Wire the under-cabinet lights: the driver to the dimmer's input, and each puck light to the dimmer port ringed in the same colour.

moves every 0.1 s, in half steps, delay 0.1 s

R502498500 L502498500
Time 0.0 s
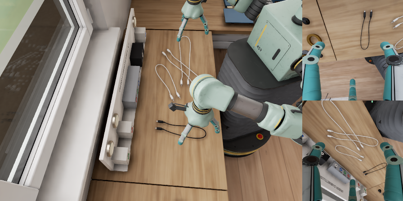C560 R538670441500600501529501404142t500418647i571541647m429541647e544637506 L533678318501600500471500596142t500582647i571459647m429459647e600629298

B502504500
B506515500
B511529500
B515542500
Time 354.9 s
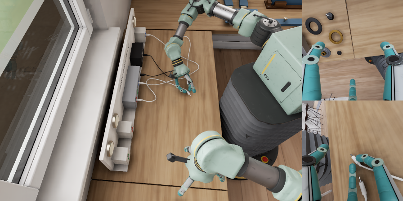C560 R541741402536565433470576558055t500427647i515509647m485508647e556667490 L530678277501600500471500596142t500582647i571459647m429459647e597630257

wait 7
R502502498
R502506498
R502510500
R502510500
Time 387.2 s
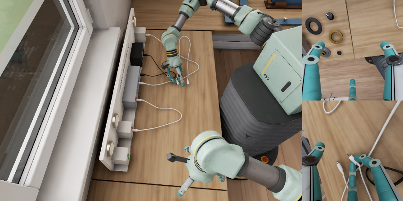C560 R528743420520580444473559576056t500417646i512505648m489505647e559657493 L530678277501600500471501596142t500582647i571459647m429459647e597629257

Ri489497497
hold
Ri491498497m508499497
Ri492499497
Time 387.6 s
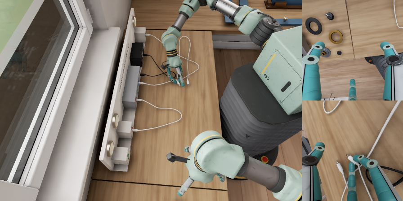C560 R528743420520580444473559576055t500417646i510504649m487505648e559657493 L530678277501600500471501596142t500582647i571459647m429459647e597629257

hold
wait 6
R502494500e502510502
R502490500
R504486500
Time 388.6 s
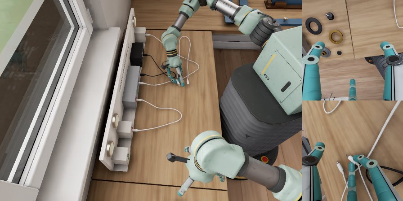C560 R528743420520580444473559576055t500417646i510504649m487505648e559657493 L530678277501600500471500596142t500582647i571459647m429459647e597629257

R504478500e506506506
R504472500
R502468500
R502474500
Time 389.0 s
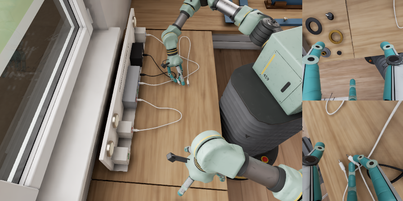C560 R528740420520580444473559576055t500417646i510504649m487505648e561659494 L530678277501600500471501596142t500582647i571459647m429459647e597629257

hold
hold
hold
hold
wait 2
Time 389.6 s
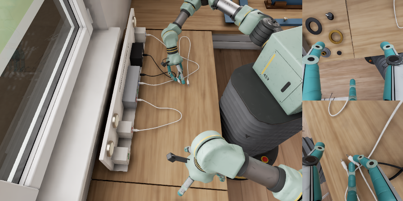C560 R528738420520580444473559576055t500417646i510504649m487505648e562658495 L530678277501600500471501596142t500582647i571459647m429459647e597629257

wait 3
R498492498498506500500e500510502
R492488496494510498500
R486482494490518498500e512520510
R480478490484524498500
R474478486480532498500
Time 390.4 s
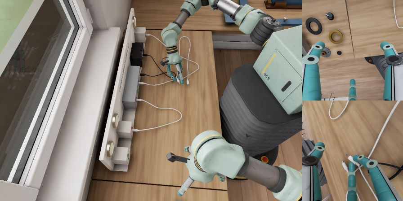C560 R526737419518578440478562575055t500417646i510504649m487505648e564660497 L530678277501600500471500596142t500582647i571459647m429459647e597630257

R470478482476536500500
R470482480476540500500
R470488480476544502500
R470492478478546502500
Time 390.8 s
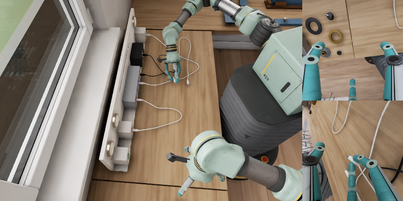C560 R522734417507571430491570571055t500417646i510504649m487505648e567663499 L530678277501600500471501596142t500582647i571459647m429459647e597630257

R472498476478546502500
R474498474480546502500
R474500474482546502500
R474500474484548502500
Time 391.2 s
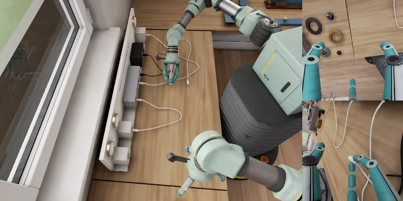C560 R516733413488562423507578562055t500417646i510504649m488505648e570665501 L530678277501600500471501596142t500582647i571459647m429459647e597630257

R474500474486548500500
R476498474486548500500
R476492474486548498500e454450466
R478490478488544498500e452448464
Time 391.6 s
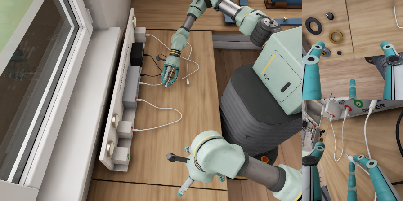C560 R511734408466556424523583551055t500417646i510504649m488505648e567663499 L530678277501600500471501596142t500582647i571459647m429459647e597629257

R480492484494540496500e456458466
R482498490498538494500 Le494508502
R484498490498540492500e464482468
R482498488500544490500e462488466
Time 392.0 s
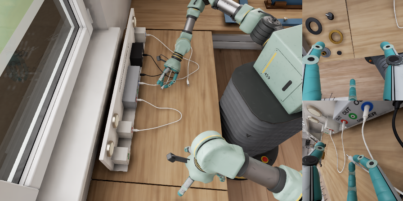C560 R507733405451553431536584540054t500417646i510504649m488505648e561657494 L530678277501600500471501596142t500582647i571459647m429459647e597629256

R482496486500548488500e460492462
R482496484502550486500e458500458
R484500486504550484500e456502454
R482498486506548484500e452502450
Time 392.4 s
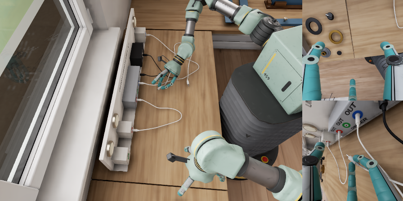C560 R503733403439557445550582528054t500417646i510504649m488505648e555657489 L530678277501600500471500596142t500582647i571459647m429459647e597630257

R480496484508546484500e448500442
R478494482510546484500e446500436
R474494482512546486500e444502428
R470492480512546486500e447502424
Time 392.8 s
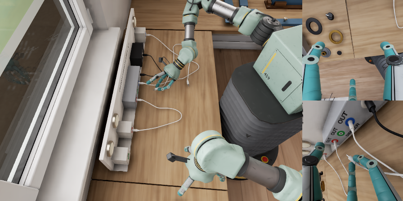C560 R500733401433563462562577518054t500417646i510504649m488505648e550656482 L530678277501600500471501596142t500582647i571459647m429459647e597629256

R466488478512546486500e447500418
R462490476512546488500 Le496506506
R460490474512548488500
R460494474510546490500
